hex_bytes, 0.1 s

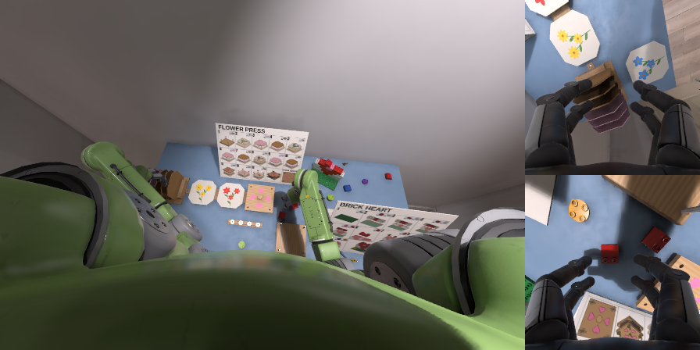R 155 830 243, 0 100 0, -93 0 -36, 58, tips 18 -37 146, 18 38 147, -18 36 147, -18 -37 146. L -443 675 247, 0 100 -1, -54 0 -84, 58, tips 19 37 146, 18 -37 147, -18 -37 147, -18 37 146. Base. Camera 1666, 0 91 42, 100 0 0

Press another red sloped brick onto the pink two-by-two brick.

80080080080080080089A8008008008008008008008008008008008008008008008008008008B5800800800800800800800800800800800800800800800
